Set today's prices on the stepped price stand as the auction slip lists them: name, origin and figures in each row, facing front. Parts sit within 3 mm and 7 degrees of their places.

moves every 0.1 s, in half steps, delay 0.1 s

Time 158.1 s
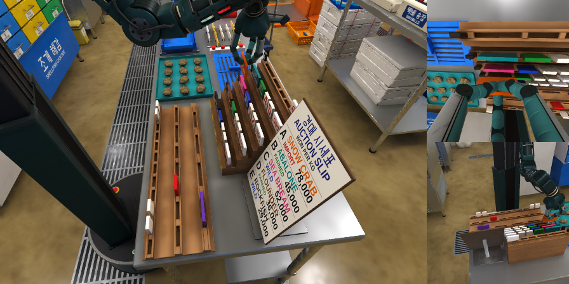C548 R531586421493599508460505408003t500493650i506503651m487508652e464546399

R592486514
R574502510502500499500
R551512505
R526510501
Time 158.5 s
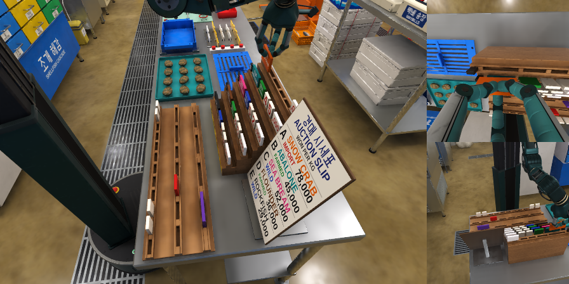C548 R547585423492599509460505408003t500493650i506503651m487508652e478532400

R507504500
hold
hold
hold
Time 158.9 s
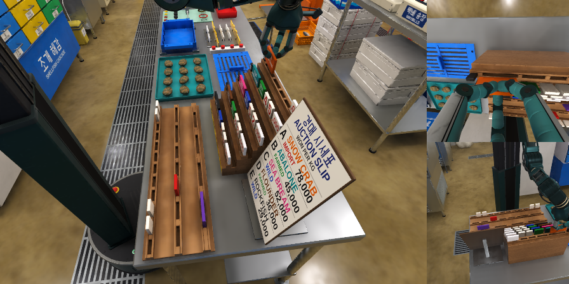C548 R548585423493599509460506408003t500493650i506503651m487508652e479531400

R503504500502500499500
R506508501503500498500
R504514499503498498500
R502516496
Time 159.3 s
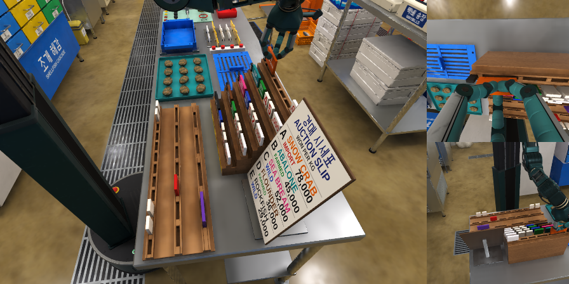C548 R549587423494599511461508408003t500493650i506503651m487508652e479531399

R501514492
R502508489
R502508493494502499500
R501510502489500498500
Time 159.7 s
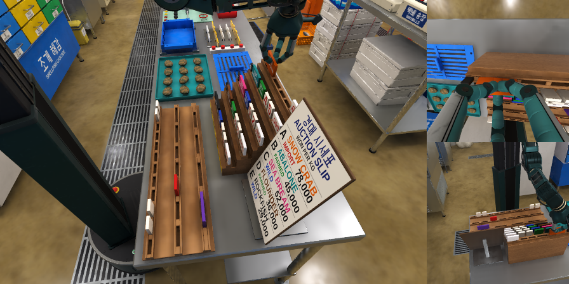C548 R549589422494599510461507408003t500493650i506503650m487508652e479531399

R499514508486500498500
R500514510486500498500
hold
R501504502
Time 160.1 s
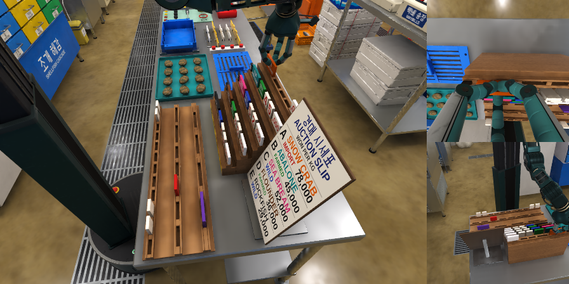C548 R549591423495600501461499408003t500493650i506503650m487508652e479531402

R500504500
hold
hold
Rm524486484
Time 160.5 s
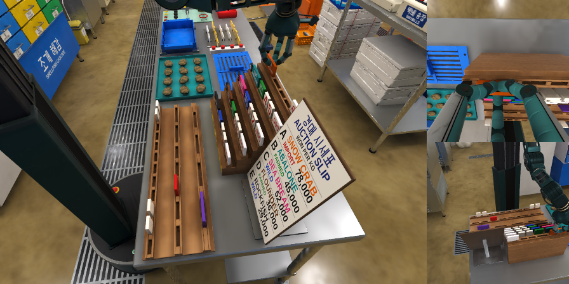C548 R549591423496600501461500408003t500493650i506503650m487508652e479531402

Rt500506496i487493491m518490489
Rt500495500i501501498m505497496
Rt500487503i512507502m496502500
Rt500487503i513508502m495503500
Rt500488503i514508503m495503501
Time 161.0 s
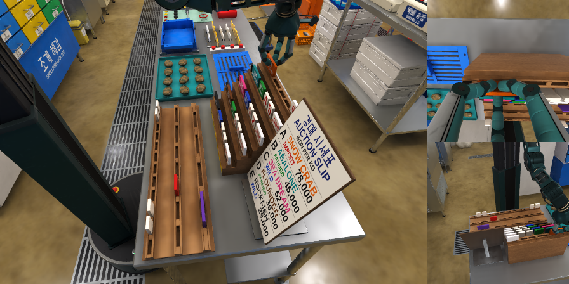C548 R549592423495600501461500408018t500483652i513508651m484509652e479531402

Rt500496501i507504502m497502501
Ri502501500
R498496501i499499500
R498482501m501500500
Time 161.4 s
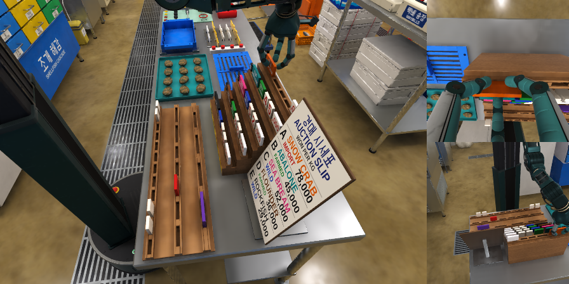C548 R549592423496600502461500408028t500478653i520511653m481511653e478532402

R497464500
R491452494498500501500
R482454486t500499500i501501500m499501500
R468478469497500500500
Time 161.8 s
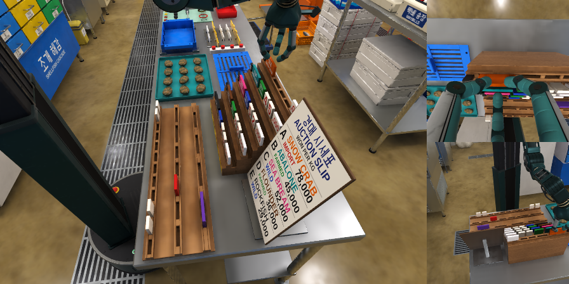C548 R547583422495600501461499408027t500478653i519511653m482511653e477533402

R452508451
R437532434496500501500
R433538428494500499500
R432538423494500499500
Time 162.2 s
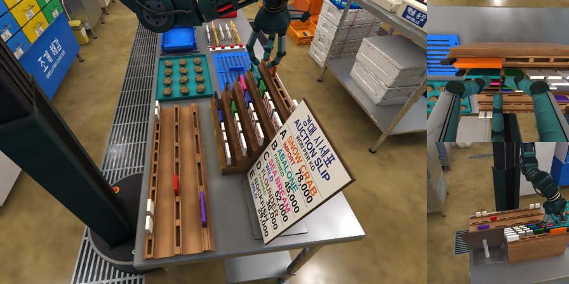C548 R535587410497600498461497408029t500478653i520511653m480511653e466545396

R433534422494500499500
R435538424492500499500
R433544428492500499500
R430546427493500500500
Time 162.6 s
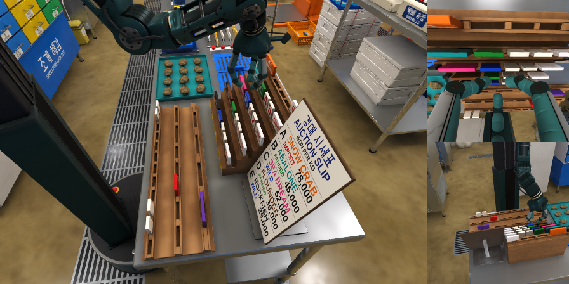C548 R521596394499600493461493408029t500478653i520511653m480511653e452554391

R427542424493500500500
R426540418492500499500
R424540417492500499500
R426540418492502499500
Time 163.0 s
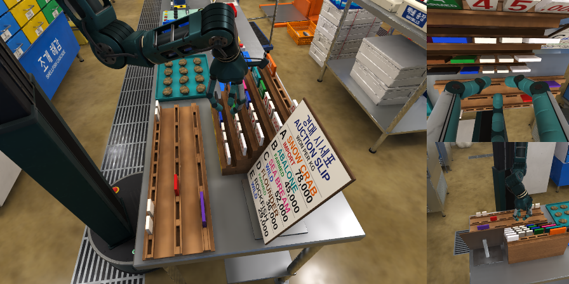C548 R506604377500599489460489409029t500478653i520511653m480511653e438560388

R430540420493502498500
R431542422493500498500
R431544422493500500500
R429542423493500500500
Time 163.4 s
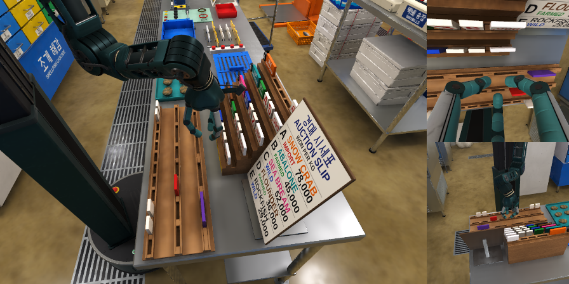C548 R491613360501599484460486410029t500478653i520511653m480511653e427563387

R430538425493500500500
R430538425494500499500
R436538425494500499500
R452542444
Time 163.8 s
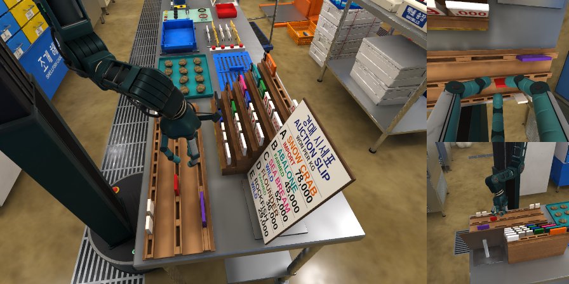C548 R476621344503598481460484410029t500478653i520511653m480511653e422564386

R472540466
R489524485497500500500
R498508497
hold
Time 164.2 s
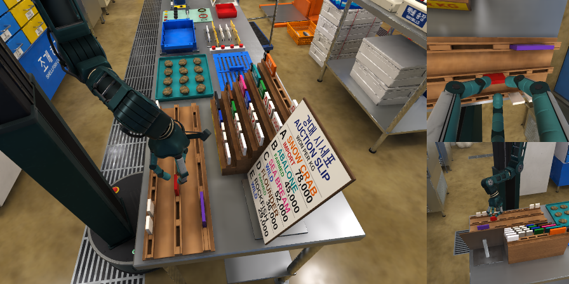C548 R473627340503598480460482410029t500478653i520511653m480511653e421564386

hold
R499516498
R500532497
R502540496
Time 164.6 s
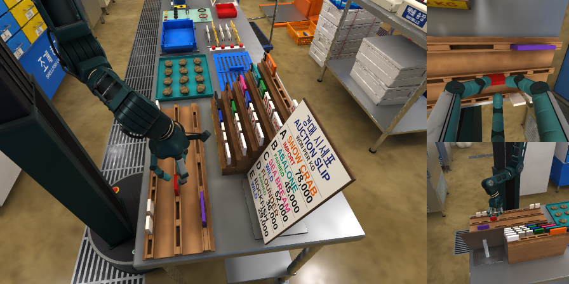C548 R473630339503598479460482410029t500478653i520511653m480511653e421564385

R503536498t500504500i497498500m503498500
R503522500t500506500i495497500m505497500
R501510502
Rt500506500i495497500m505497500
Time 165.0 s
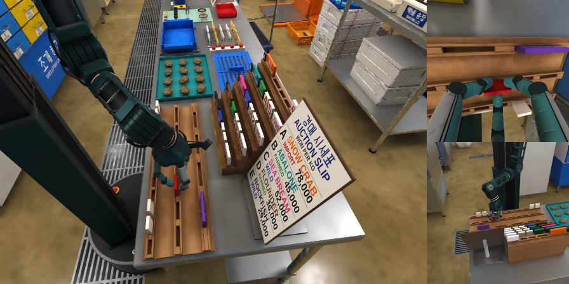C548 R473635339502598479460482410020t500483653i516509653m484509653e422564384

Rt500506500i495497500m505497500
Rt500506500i495497500m505497500
Ri495497500m501499500
Rt500500499i495497499
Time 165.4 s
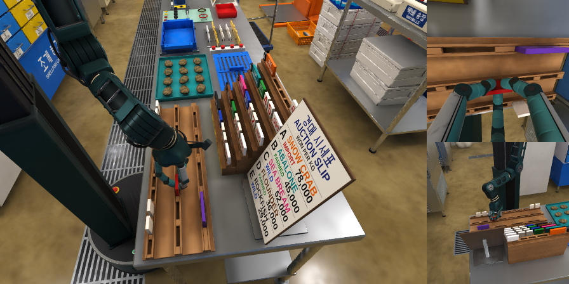C548 R473635339503598479460482410011t500488653i512507653m486508654e422564384

Ri494497499
Ri494497499
Ri494497499m502499499
Rt500504498i494497496m508495496
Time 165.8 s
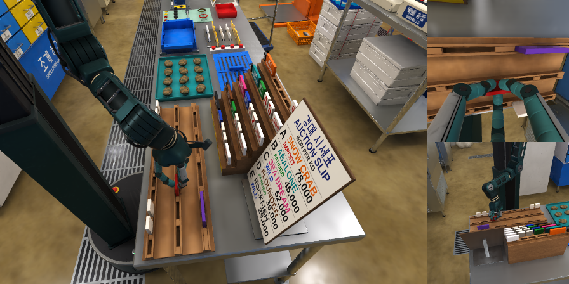C548 R473635339503598479460482410010t500487652i508505654m485509654e422564384

R500498500t500511495i486492490m517490490
R502488499t500517491i478487483m525485483
R500480497t500516491i477487482m527485482
R500484497t500514492m527485482
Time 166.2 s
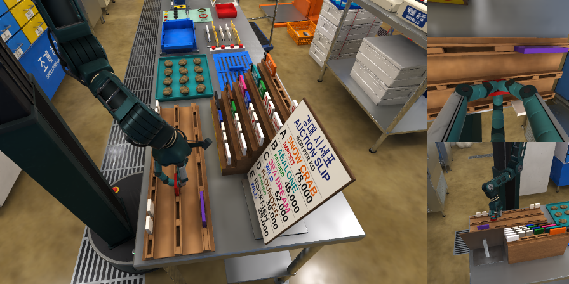C548 R473633339503598479460482410003t500493650i506503652m487508653e422564385

R500494500t500513492
hold
Rt500513492
R500496500
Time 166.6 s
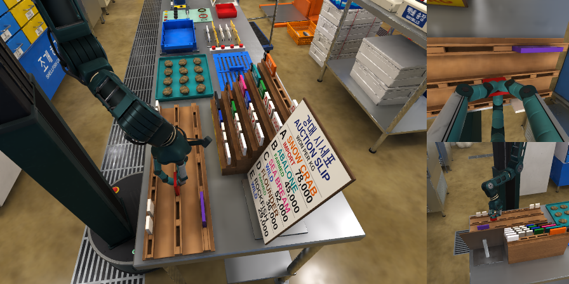C548 R473632339503598479460482410003t500493650i506503651m487508653e422564385

R500482500
R501462502
R509434509501500502500
R520414520
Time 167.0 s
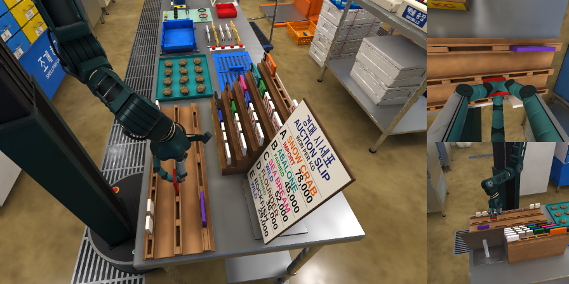C548 R474624340502598480460482410003t500493650i506503651m487508653e421564385

R541416539504500502500
R558432556
R570448565505500504500
R572460569505500504500
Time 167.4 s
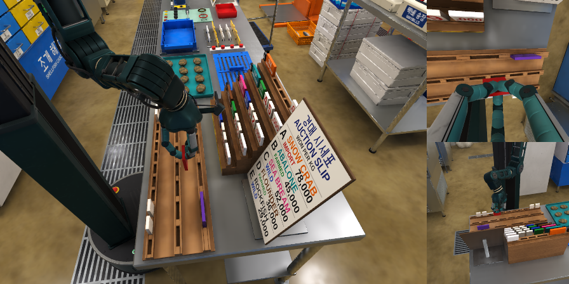C548 R485610350501598482460483410003t500493650i506503651m487508653e426563385

R575464569506500501500
R575464569506500501500
R575462569506500501500
R577460568507500502500
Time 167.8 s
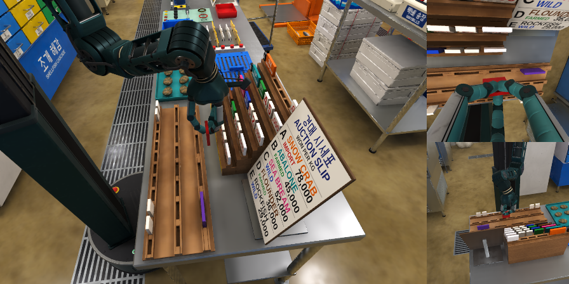C548 R500602365499599485460486409003t500493650i506503651m487508653e437560385

R577460568
R574462567506500501500
R572464571506500501500
R573464573507500502500
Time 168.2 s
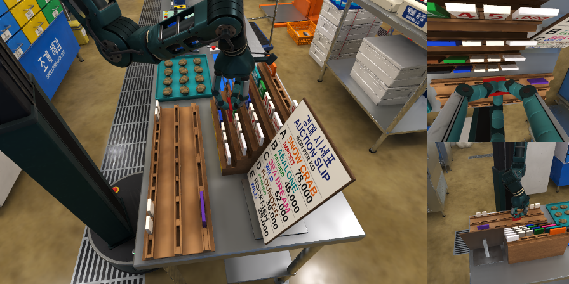C548 R516594379497599488460488409003t500493650i506503651m487508653e450555387

R573464573
R575464572506498501500
R576466571
R578470567506500501500
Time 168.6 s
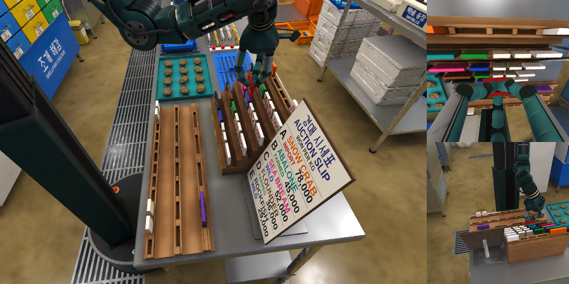C548 R532587394495600491461490408003t500493650i506503651m487508653e465546391

R579482554
R577496538503500500500
R565508522
R547512507
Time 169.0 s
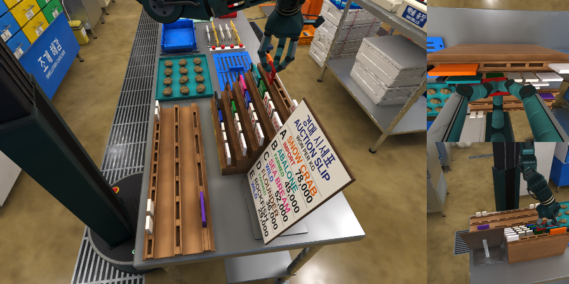C548 R547585403494600493461491408003t500493650i505503651m487508653e478532394

R524508500
hold
R502500499
hold
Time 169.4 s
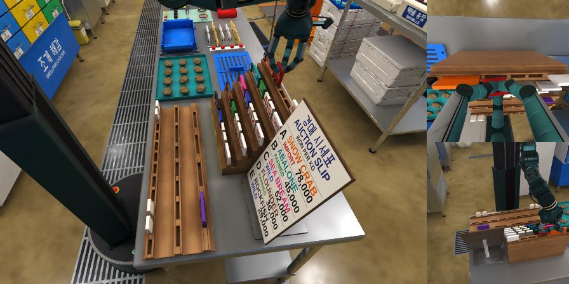C548 R550586404494600493461492408003t500493650i505503651m487508653e481528394

hold
R499510498500500497500
R499518496
R500514490
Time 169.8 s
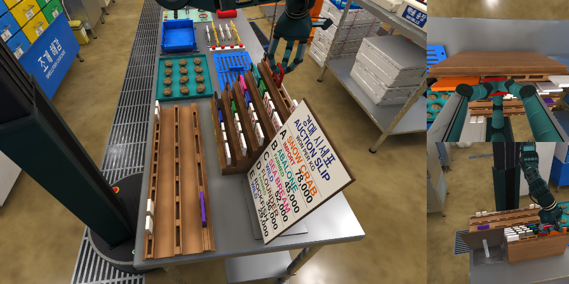C548 R551588403496600494461492408003t500493650i505503651m487508653e480529394

R501504487
R499504496493500498500
R498510504486500498500
R498516511479500498500
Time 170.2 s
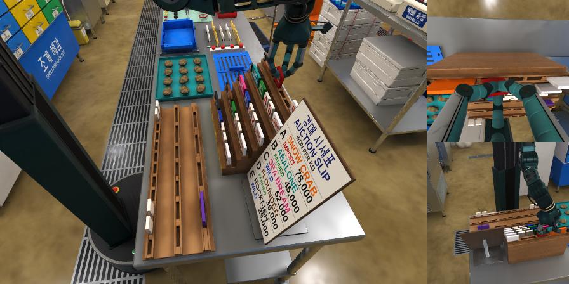C548 R551590402497599489461489409003t500493650i505503651m487508653e480530395

R499516513479500498500
R500510510486500498500
R501502504494500499500
R500502500
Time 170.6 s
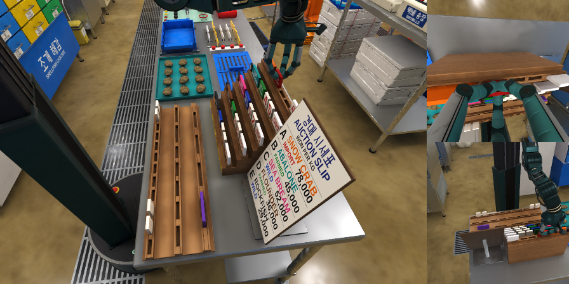C548 R551592404498598479460480410003t500493650i505503651m487508653e479531399

hold
Ri479488484m526485483
Rt500507496i487492490m519489488
Rt500495500i501501497m506497495
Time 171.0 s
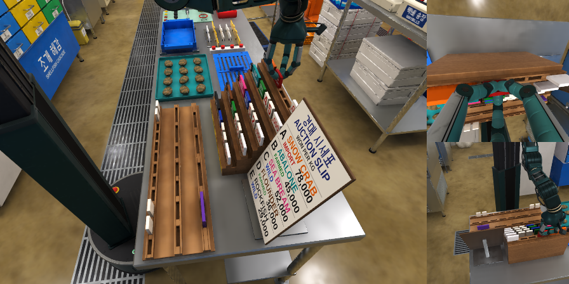C548 R551592404498598479461480410003t500493650i506503651m486508653e479531399

Rt500487502i512507501m496502499
Rt500485503i513508502m495503500
Rt500487503i514508503m495503501
Rt500495501i507504501
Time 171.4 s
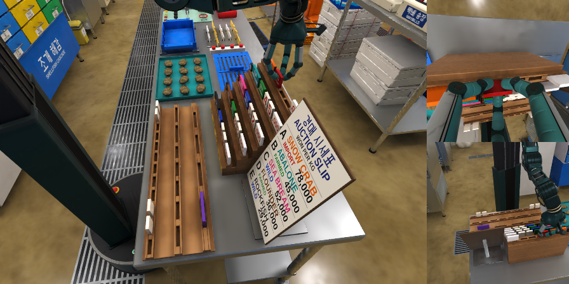C548 R551592404497598479461480410025t500479652i517510652m482510652e479531399

Rt500500501i501501500m499501500
R500496500t500502500
R500480500
R499462498
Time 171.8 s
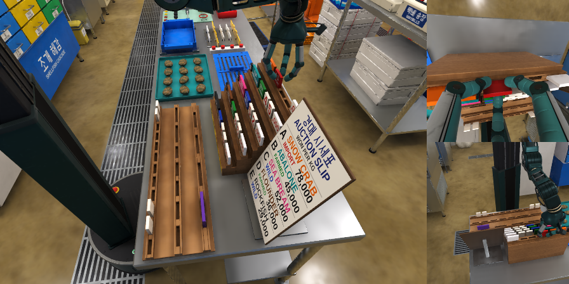C548 R551590404497598479461480410027t500479653i519511652m481511652e479531399

R491450494
R481452487t500499500i501501500m499501500
R463478470497500500500
R447508454
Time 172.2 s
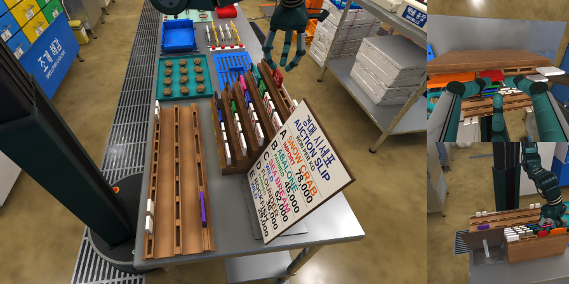C548 R547582401498598479461480410028t500478653i519511652m481511652e476535398

R429528440t500499500
R419534433497500500500
R414538429494500499500
R415538431
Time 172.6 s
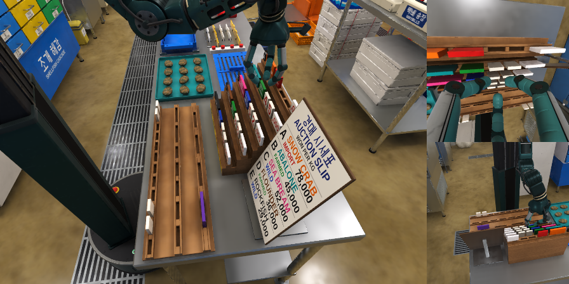C548 R531588387499597477460478411029t500477653i520511652m480511652e462548392

R417538430496500501500
R419540430496500501500
R424540429494500499500
R425540431494500499500
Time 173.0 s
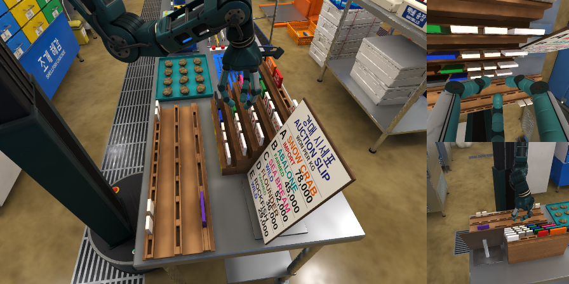C548 R514596373500597474460476411029t500477653i520511652m480511652e446557388

R425538431494500499500
R423536432494500499500
R423534432494500499500
R426534433494500499500
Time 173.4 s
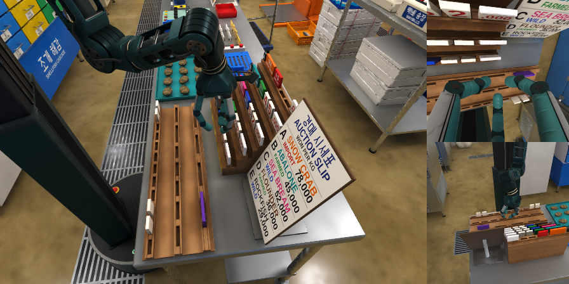C548 R498604358502596471460474412029t500477653i520511652m480511652e433562387

R428536431494502499500
R427536430494502499500
R421536429494500499500
R419538430
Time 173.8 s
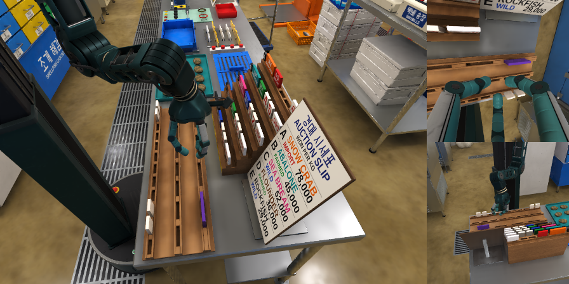C548 R482611344503595468459472413029t500477653i520511652m480511652e423564388

R415538431496500498500
R415538431
R419538433496500501500
R431538436496500501500
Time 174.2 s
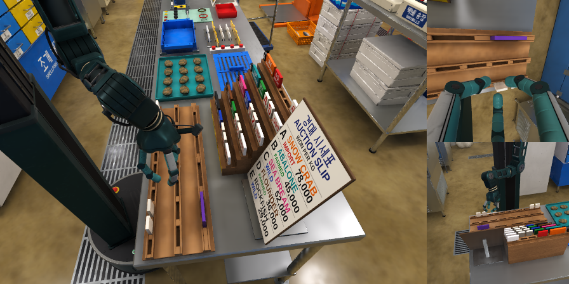C548 R465620329504594466459471414029t500477653i520511652m480511652e417565387

R450538452
R468536474
R486522491
R494508499
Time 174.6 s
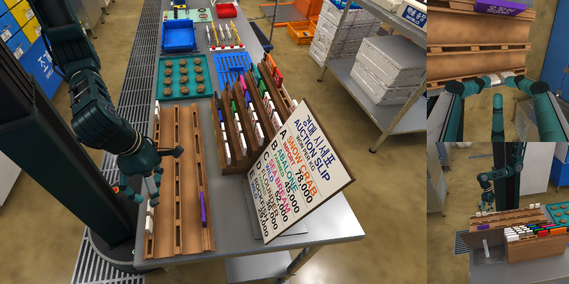C548 R457627322504594465459470414029t500477653i520511652m480511652e417564386

hold
hold
R502516499
R502532499
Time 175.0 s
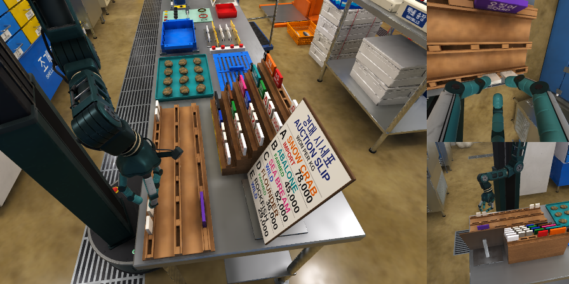C548 R457628322504594465459469414029t500477653i520511652m480511652e417564386

R502540499
R499536498t500503500i498499500m502499500
R499522498t500506500i496498500m504498500
R500508500
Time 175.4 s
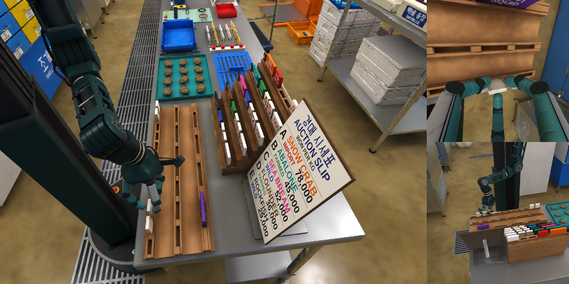C548 R457635322504594465459469414026t500480653i519511652m481511652e417564385

R500502500t500506500i496498500m504498500
Rt500506500i496498500m504497500
Rt500505500i496498500m504498500
Rt500506500i496498500m504497500
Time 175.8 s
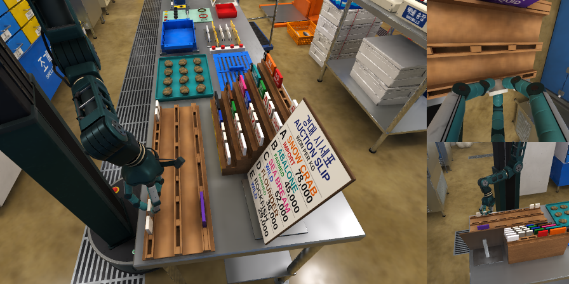C548 R457635322504594465459469414014t500487653i514508652m486508653e417564385

Rt500501500i496497500m501500500
Ri496497500
Ri495497500
Ri495497499
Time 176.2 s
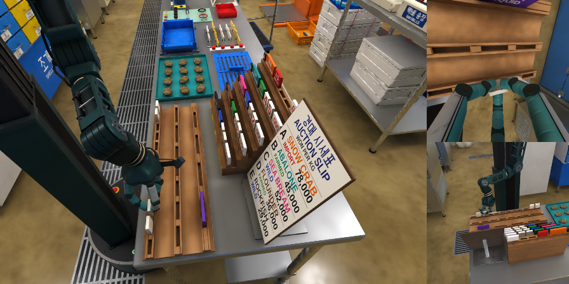C548 R457635322504594465459469414011t500488653i510506653m485508653e417564385

Ri495497499
R500498500t500505498i494497497m507496497
R501488502t500512494i486492491m516491491
R500478503t500518489i479488483m524486484
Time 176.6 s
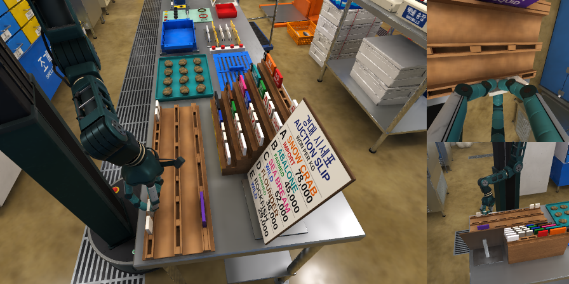C548 R457634322504594465459469414006t500491652i507504652m486508653e417564385

R500482503t500517489i478487482m525485482
Rm525486483
Rt500515491i479488484
hold
R502496499
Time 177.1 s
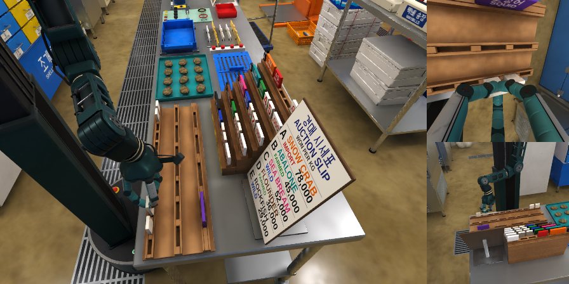C548 R457632323504594465459469414003t500493650i506503651m487508652e417564385

R502480499
R504460499
R515436507
R529418516501500502500
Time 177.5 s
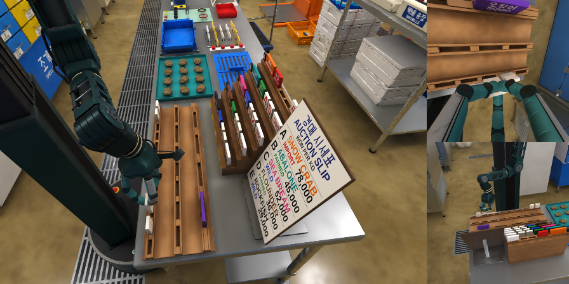C548 R458624323504594465459469414003t500493650i506503651m487508652e417564386

R550422535504500502500
R569436551
R582452562504500502500
R587460565506500501500
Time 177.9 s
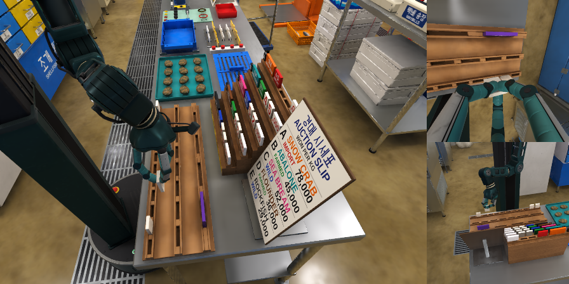C548 R472610332503594467460471413003t500493650i506503651m487508652e421564385

R587464565507500502500
R583464563507500502500
R580464563506500501500
R580464563506500501500
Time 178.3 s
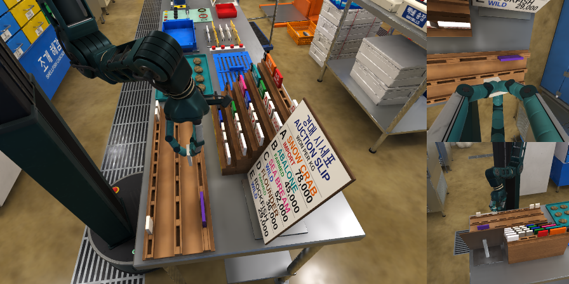C548 R489602346501595470460473412003t500493650i506503651m487508652e430562384

R580464563507500502500
R582466564507498502500
R583468566507498500500
R584468568507500500500
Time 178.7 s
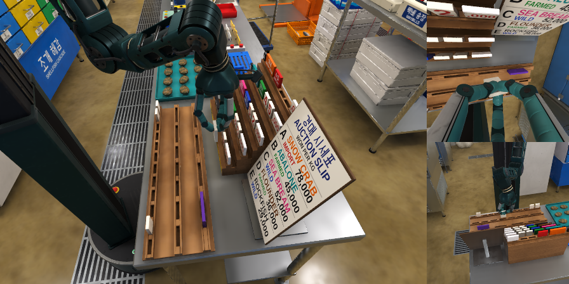C548 R506595359499597474461476411003t500493650i506503651m487508652e443558383

R582470569506500501500
R582472569506500501500
R581472567506500501500
R581468567506500501500
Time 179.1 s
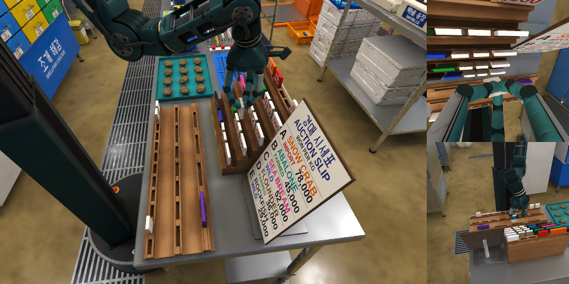C548 R524589374497598478461479410003t500493650i506503651m487508652e457550386

R582468569506500501500
R585472569506500501500
R588486557
R588500540503498500500
